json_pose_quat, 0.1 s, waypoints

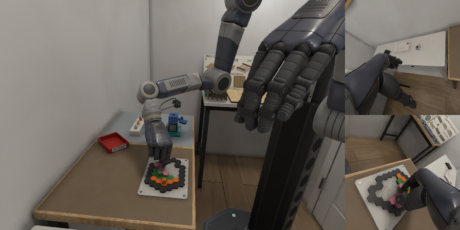R 446 -132 38, 4 4 -100, 12 99 4, 0, tips 16 36 124, 16 56 125, 6 45 63, -10 43 56, -22 42 51. L 462 203 348, 0 0 -100, -100 0 0, 96, tips 15 12 123, 21 -106 124, 4 -106 125, -13 -107 122, -28 -104 102. Base. Camera 718 345 443, -50 -77 -39, -85 53 3
{"right": {"position": [0.446, -0.132, 0.038], "rotation": [0.021, 0.061, 0.998, 0.020], "gripper": 0.000, "thumb": [0.016, 0.036, 0.124], "index": [0.016, 0.056, 0.125], "middle": [0.006, 0.045, 0.063], "ring": [-0.010, 0.043, 0.056], "little": [-0.022, 0.042, 0.051]}, "left": {"position": [0.462, 0.203, 0.348], "rotation": [0.001, 0.707, -0.707, -0.001], "gripper": 0.096, "thumb": [0.015, 0.012, 0.123], "index": [0.021, -0.106, 0.124], "middle": [0.004, -0.106, 0.125], "ring": [-0.013, -0.107, 0.122], "little": [-0.028, -0.104, 0.102]}, "base": [0.000, 0.000, 0.000]}

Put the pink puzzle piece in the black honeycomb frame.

{"right": {"position": [0.446, -0.132, 0.039], "rotation": [0.018, 0.058, 0.998, 0.019], "gripper": 0.001, "thumb": [0.017, 0.047, 0.120], "index": [0.018, 0.044, 0.121], "ring": [-0.011, 0.043, 0.056], "little": [-0.021, 0.041, 0.052]}, "left": {"position": [0.462, 0.202, 0.348]}}
